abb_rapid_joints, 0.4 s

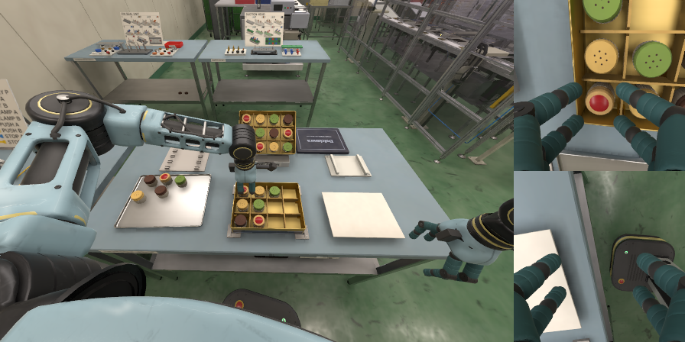R joints 95 94 -100 129 87 -86 -150, 346 -362 973, 0 0 -100, -100 -8 0, 70, tips 19 -43 131, 19 43 131, -19 43 131, -19 -43 131. L joints 99 41 -113 111 82 -71 85, 460 141 934, 15 3 -99, -96 -23 -15, 30, tips 19 23 131, 19 -24 130, -19 -24 131, -19 23 131. Torso joints 731. Base. Head 15 50. Camera 127 19 1426, 62 17 -77, 26 -97 0
T_ROB_R: MoveAbsJ [94.9,94.2,-99.8,128.8,86.7,-86.2,-150.1], vmax, fine, tool0;
T_ROB_R: g_MoveTo 69.7;
T_ROB_R: Set_thumb [18.6,-43.2,131.2];
T_ROB_R: Set_index [18.6,42.7,131.1];
T_ROB_R: Set_middle [-18.6,42.7,131.1];
T_ROB_R: Set_ring [-18.6,-42.6,131.1];
T_ROB_L: MoveAbsJ [99.5,40.7,-112.7,110.8,82.1,-70.5,85.1], vmax, fine, tool0;
T_ROB_L: g_MoveTo 30.3;
T_ROB_L: Set_thumb [18.7,22.9,131.0];
T_ROB_L: Set_index [18.6,-23.6,130.4];
T_ROB_L: Set_middle [-18.6,-23.7,130.9];
T_ROB_L: Set_ring [-18.6,22.8,130.7];
Set_torso [730.7];
Set_base [0.0,0.0,0.0];
Set_head [14.9,49.9];

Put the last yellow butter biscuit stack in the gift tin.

T_ROB_R: MoveAbsJ [94.7,94.1,-100.0,128.7,86.4,-86.0,-150.1], vmax, fine, tool0;
T_ROB_R: g_MoveTo 69.3;
T_ROB_R: Set_thumb [18.6,-43.1,130.4];
T_ROB_R: Set_index [18.6,42.6,130.6];
T_ROB_R: Set_middle [-18.6,42.6,130.6];
T_ROB_R: Set_ring [-18.6,-42.6,130.6];
T_ROB_L: MoveAbsJ [103.2,64.1,-117.5,120.0,81.3,-71.6,70.4], vmax, fine, tool0;
T_ROB_L: g_MoveTo 30.5;
T_ROB_L: Set_thumb [18.2,23.3,130.9];
T_ROB_L: Set_index [18.6,-23.4,130.4];
T_ROB_L: Set_middle [-18.6,-23.3,130.8];
T_ROB_L: Set_ring [-18.6,23.4,130.7];
Set_torso [732.2];
Set_base [0.2,0.0,0.0];
